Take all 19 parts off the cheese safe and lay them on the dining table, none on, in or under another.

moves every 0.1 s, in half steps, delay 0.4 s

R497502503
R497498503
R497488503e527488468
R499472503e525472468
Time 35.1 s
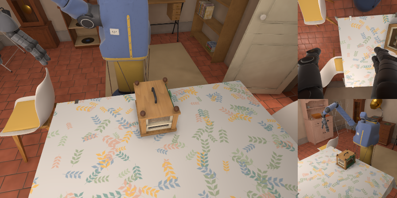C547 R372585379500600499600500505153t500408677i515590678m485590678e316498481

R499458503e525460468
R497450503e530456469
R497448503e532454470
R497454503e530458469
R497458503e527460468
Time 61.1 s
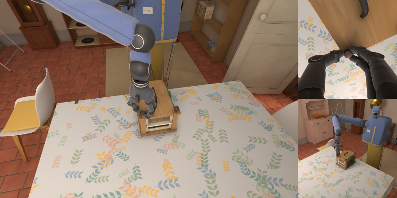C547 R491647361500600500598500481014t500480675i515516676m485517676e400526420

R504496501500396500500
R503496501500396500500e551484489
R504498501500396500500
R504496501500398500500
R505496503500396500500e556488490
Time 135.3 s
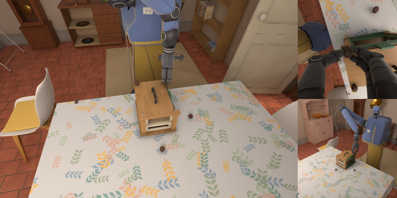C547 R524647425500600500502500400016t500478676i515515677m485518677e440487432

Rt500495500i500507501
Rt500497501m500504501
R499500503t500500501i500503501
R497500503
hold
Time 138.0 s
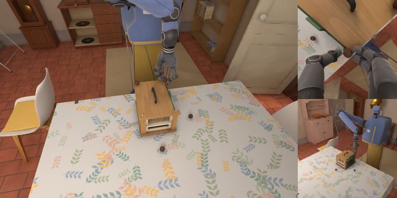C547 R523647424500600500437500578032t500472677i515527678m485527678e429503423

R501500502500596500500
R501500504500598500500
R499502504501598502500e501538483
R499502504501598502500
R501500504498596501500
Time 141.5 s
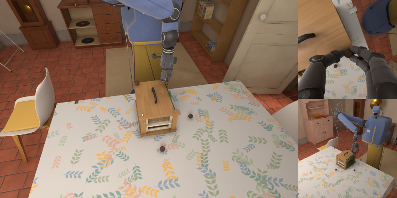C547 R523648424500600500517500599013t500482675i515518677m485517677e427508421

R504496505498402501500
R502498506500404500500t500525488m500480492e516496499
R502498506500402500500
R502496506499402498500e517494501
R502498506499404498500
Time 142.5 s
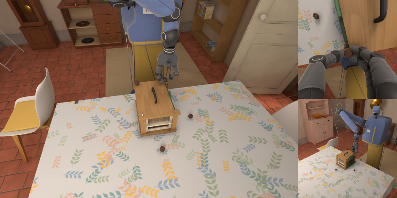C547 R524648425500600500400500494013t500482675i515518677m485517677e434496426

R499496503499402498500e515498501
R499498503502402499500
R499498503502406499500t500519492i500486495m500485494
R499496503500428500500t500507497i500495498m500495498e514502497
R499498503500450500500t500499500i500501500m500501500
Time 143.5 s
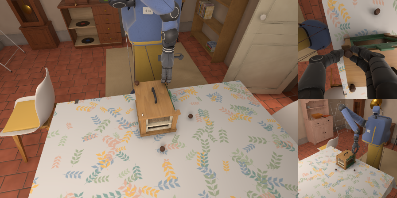C547 R523647426500600500506500400018t500479676i515519678m485519677e440487432

R501500504500512500500t500497500i500503500
R503502503500548500500i500501500e501530478
R503502503500580500500m500501501
R503502503500594500500
R503502501500598500500e493542473
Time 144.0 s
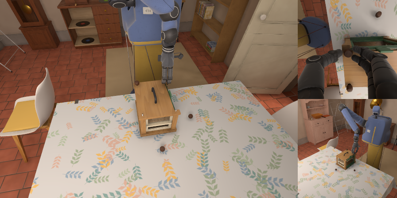C547 R523647426500600500505500400031t500472676i515526678m485526677e439487432

R503500501498598501500
R503500503498598501500
R503502503500598500500e494544475
R503502501500598500500
R503502501500598500500
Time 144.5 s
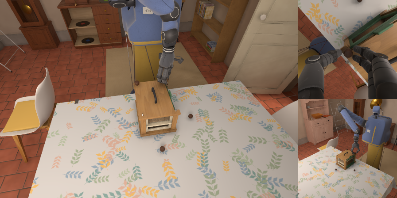C547 R524647425500600500436500424032t500472676i515526678m485527678e436492428

R503500501500596500500e497540478
R500500500498598501500
R501500502498596501500
R501502502500596500500e495542478
R500502500500598500500
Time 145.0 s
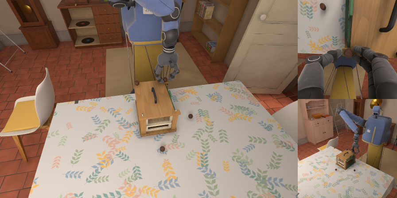C547 R524647425500600500400500503032t500472676i515526678m485527678e432498425

R500500500500598500500
R501502502500596500500e496540482
R499500503501598502500
R499500504501598502500
R499500504498598501500e498538482
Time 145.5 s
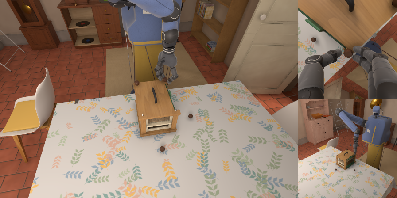C547 R524647424501600500447500585032t500472676i515526678m485527678e428504422

R501502504498598501500
R501500504500598500500e499534485
R499502504500596500500
R499500504500598500500
R499502504500598500500e497540484
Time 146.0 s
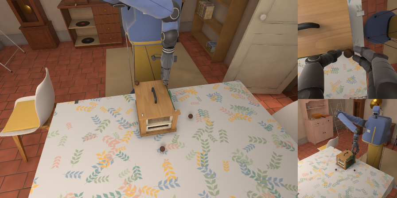C547 R523647424500600500534500594032t500472676i515526678m485527678e426509420

R499502504501598502500
R503500508500596500500e502534487
R502502506498596501500e502534487
R502500506498596501500
R504500505500598500500e499538485
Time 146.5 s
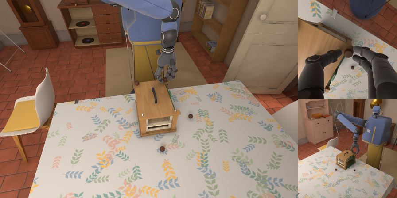C547 R522647425500600500595500532032t500472676i515526678m485527678e423515418

R502500506500592500500t500505500i500495500m500493499
R501502504500570500500t500511500i500489500m500488499
R503502503500546500500t500505500i500496500m500496500
R503500503500522500500t500508497i500494498m500494498
Rt500516492i500488495m500488495e509512495
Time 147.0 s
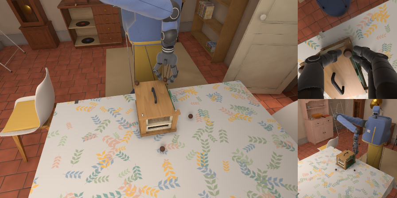C547 R523647425500600500589500455031t500473676i515526678m485527678e422520417

Rt500526487i500481492m500481492
Ri500481492
R503498503500488500500t500525488m500482493
R503498501500452500500m500483493
R503498501500420500500e510500499
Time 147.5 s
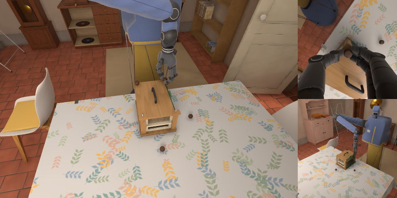C547 R523648425500600500573500431015t500480675i515518677m485517676e422521416

R503498501501404502500i500482493
R503498501501400502500
R504498501500402500500e510498499
R504498501500402500500
R504498501500402500500e515494499
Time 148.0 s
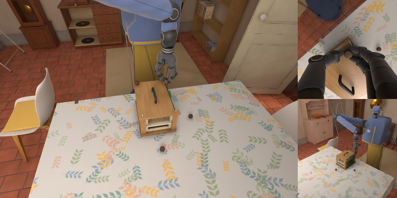C547 R522648425500600500596500473013t500481675i515517677m485516676e423518417

R505498503501402502500
R505498503500402500500
R505498503500402500500e516496499
R505498503500402500500
R506498504498402501500e523492501
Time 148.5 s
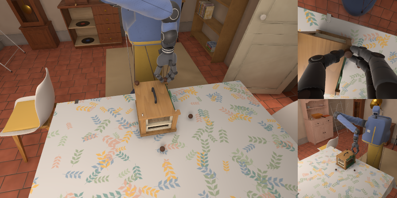C547 R523648425500600500586500552013t500481675i515517677m485516676e424513419

R506498504498402501500
R504498505500402500500e519494500
R504496505500402500500
R504498505500402500500
R504498505500404500500e519496500
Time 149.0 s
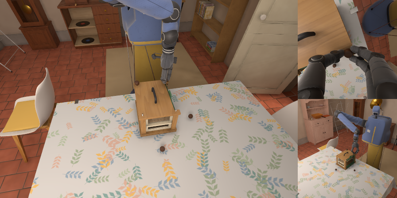C547 R523648424500600500513500599013t500481675i515517677m485516676e427508421

R502496506500402500500
R502496506499404498500
R502498506499402498500e515496499
R500498506500404500500
R500496506500404500500
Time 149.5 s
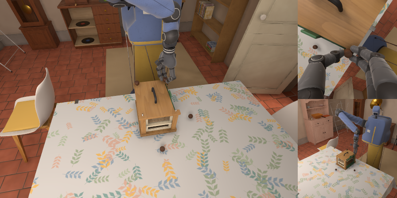C547 R524648425500600500431500572013t500481675i515517677m485516676e431502423

R500496506500402500500e515496501
R499498504499402498500
R499496504499402498500e515496501
R499496504502402499500
R499498503502402499500e517496501
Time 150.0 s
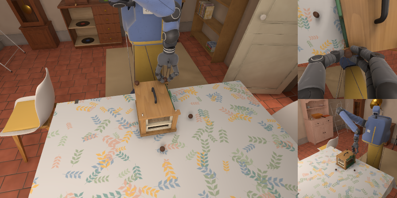C547 R524648425499600500402499482013t500481675i515517677m485516676e434496426

R499496503502402499500
R499496503500402500500
R499496503500410500500t500517493i500488496m500489496e516500499
R499496503500430500500t500504499i500497499m500497499
R499498503502454499500t500499500i500501500m500501500
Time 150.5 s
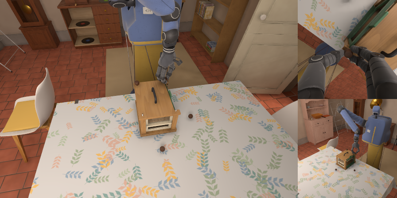C547 R523648426500600500445500416013t500481675i515517677m485516676e438490429

R501498502502478499500t500498500i500502500m500502500
Rt500497500i500503500m500503500
Rt500496500i500505500m500505500
Rt500495500i500506500m500507500
Rm500506501
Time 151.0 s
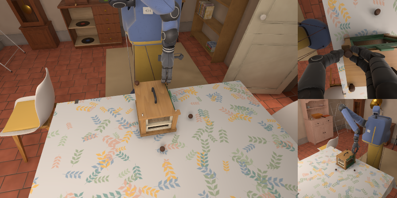C547 R523647426500600500505500400017t500479676i515519677m485517677e439487431

R501502504500518500500
R501502504500556500500i500501501e500530481
R501502504498586501500
R503500503498596501500
R503500503500598500500m500501500e493542473
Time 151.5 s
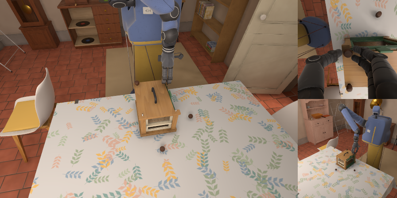C547 R523647426500600500502500400031t500472676i515526677m485525678e439487431

R503500503500598500500
R503502501498596501500
R503502501498598501500e496544474
R503502501500598500500
R503500503500598500500e494540477
